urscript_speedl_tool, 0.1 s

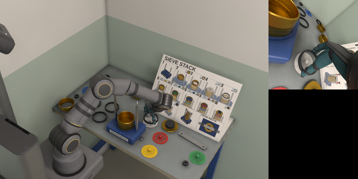R 94 1171 1149, 0 100 0, -43 0 90, 70, tips 12 -8 104, 18 74 106, 3 75 105. Base. Camera 1207, 1 65 76, 100 -1 0

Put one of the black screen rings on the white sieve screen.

speedl(in_tool([0.002, 0.001, 0.043, 0.00, 0.00, 0.00]), a=5)
rq_move(81)
set_thumb([0.000, 0.000, 0.000])
set_index([0.000, 0.000, 0.000])
set_middle([0.000, 0.000, 0.000])
set_base([0.000, 0.000, 0.00])
